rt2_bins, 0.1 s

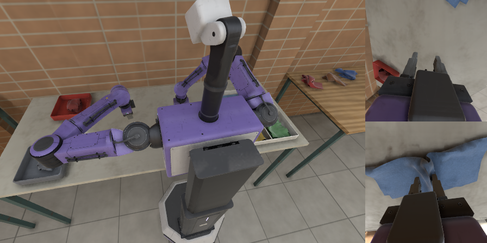R 446 -4 844, 0 -1 -100, -8 -100 1, 31. L 404 311 957, 35 -1 -94, -93 -14 -34, 44. Base. Camera -306 190 1667, 63 -17 -76, -23 -97 3

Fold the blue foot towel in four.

0 128 127 128 128 128 128 130 128 128 128 128 128 128 136 128 128 128
